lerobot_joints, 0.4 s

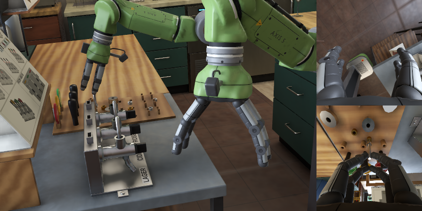R joints 7 16 22 73 150 108 49, 651 -254 106, 39 2 -92, 1 100 2, 4, tips 18 -9 147, 18 11 148, -18 6 145, -18 -6 146. L joints 21 -25 65 85 109 152 -121, 422 359 169, 11 16 -98, 84 -54 0, 126, tips 18 74 147, 18 -74 147, -18 -74 147, -18 74 147. Torso joints 808. Base. Camera 607 924 501, -13 -92 -38, -98 17 -7
{"right_j1.pos": 7.5, "right_j2.pos": 16.1, "right_j3.pos": 21.9, "right_j4.pos": 73.1, "right_j5.pos": 149.7, "right_j6.pos": 107.6, "right_j7.pos": 49.5, "right_grip.pos": 3, "right_thumb_x.pos": 18.4, "right_thumb_y.pos": -8.8, "right_thumb_z.pos": 147.4, "right_index_x.pos": 18.4, "right_index_y.pos": 11.1, "right_index_z.pos": 147.6, "right_middle_x.pos": -18.4, "right_middle_y.pos": 6.1, "right_middle_z.pos": 145.5, "right_ring_x.pos": -18.4, "right_ring_y.pos": -6.1, "right_ring_z.pos": 145.7, "left_j1.pos": 21.2, "left_j2.pos": -25.5, "left_j3.pos": 64.7, "left_j4.pos": 84.7, "left_j5.pos": 109.0, "left_j6.pos": 152.5, "left_j7.pos": -121.3, "left_grip.pos": 100, "left_thumb_x.pos": 18.4, "left_thumb_y.pos": 74.0, "left_thumb_z.pos": 146.6, "left_index_x.pos": 18.4, "left_index_y.pos": -74.1, "left_index_z.pos": 146.5, "left_middle_x.pos": -18.4, "left_middle_y.pos": -74.1, "left_middle_z.pos": 146.5, "left_ring_x.pos": -18.4, "left_ring_y.pos": 74.1, "left_ring_z.pos": 146.5, "t1.pos": 808.4, "forward.pos": 0.0, "left.pos": 0.0, "turn_left.pos": 0.0}

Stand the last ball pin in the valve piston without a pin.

{"right_j1.pos": 7.6, "right_j2.pos": 15.8, "right_j3.pos": 23.7, "right_j4.pos": 73.8, "right_j5.pos": 148.1, "right_j6.pos": 110.9, "right_j7.pos": 47.8, "right_grip.pos": 0, "right_thumb_x.pos": 18.4, "right_thumb_y.pos": -0.3, "right_thumb_z.pos": 143.7, "right_index_x.pos": 18.4, "right_index_y.pos": -1.0, "right_index_z.pos": 142.6, "right_middle_x.pos": -18.4, "right_middle_y.pos": -0.1, "right_middle_z.pos": 142.5, "right_ring_x.pos": -18.4, "right_ring_y.pos": 0.2, "right_ring_z.pos": 143.2, "left_j1.pos": 21.2, "left_j2.pos": -25.6, "left_j3.pos": 64.7, "left_j4.pos": 84.8, "left_j5.pos": 109.0, "left_j6.pos": 152.4, "left_j7.pos": -121.4, "left_grip.pos": 100, "left_thumb_x.pos": 18.4, "left_thumb_y.pos": 74.0, "left_thumb_z.pos": 146.6, "left_index_x.pos": 18.4, "left_index_y.pos": -74.1, "left_index_z.pos": 146.5, "left_middle_x.pos": -18.4, "left_middle_y.pos": -74.1, "left_middle_z.pos": 146.5, "left_ring_x.pos": -18.4, "left_ring_y.pos": 74.1, "left_ring_z.pos": 146.5, "t1.pos": 808.4, "forward.pos": 0.1, "left.pos": 0.1, "turn_left.pos": 0.0}
